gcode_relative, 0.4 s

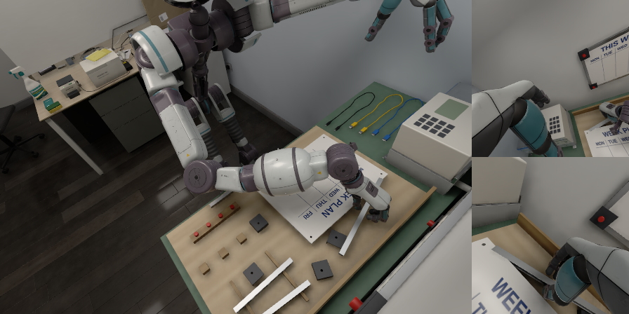R 866 58 54, -6 1 -100, 96 27 -6, 22, tips 21 36 153, 30 79 154, 6 79 154. L 720 243 520, 0 0 -100, -97 -26 0, 119, tips 22 14 152, 30 -130 154, 6 -130 154. Base. Camera 1022 -424 891, -59 27 -76, 59 79 -18

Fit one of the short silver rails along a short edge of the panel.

T1 G91 G1 X4.8 Y0.3 Z1.4 A-5.8 B17.3 C-1.2 S22.2
